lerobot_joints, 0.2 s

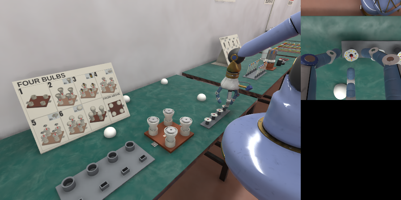R joints -56 -65 -124 110 -73 52 -53, 126 -429 54, 0 0 -100, 90 43 0, 46, tips 0 -31 147, 27 16 147, -27 16 147. Torso joints 592. Base. Camera 348 415 491, 20 -86 -47, -98 -22 -2
{"j1.pos": -56.3, "j2.pos": -64.9, "j3.pos": -123.8, "j4.pos": 109.8, "j5.pos": -73.0, "j6.pos": 52.0, "j7.pos": -53.1, "grip.pos": 33, "thumb_x.pos": 0.0, "thumb_y.pos": -30.7, "thumb_z.pos": 146.9, "index_x.pos": 27.2, "index_y.pos": 15.9, "index_z.pos": 147.0, "middle_x.pos": -26.9, "middle_y.pos": 15.6, "middle_z.pos": 146.9, "t1.pos": 592.1, "forward.pos": 0.0, "left.pos": 0.0, "turn_left.pos": 0.0}

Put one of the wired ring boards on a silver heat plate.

{"j1.pos": -57.0, "j2.pos": -66.0, "j3.pos": -125.0, "j4.pos": 109.7, "j5.pos": -74.6, "j6.pos": 51.1, "j7.pos": -52.0, "grip.pos": 33, "thumb_x.pos": 0.0, "thumb_y.pos": -30.7, "thumb_z.pos": 146.9, "index_x.pos": 27.2, "index_y.pos": 15.8, "index_z.pos": 147.1, "middle_x.pos": -27.6, "middle_y.pos": 16.3, "middle_z.pos": 146.8, "t1.pos": 592.1, "forward.pos": 0.0, "left.pos": 0.0, "turn_left.pos": 0.0}
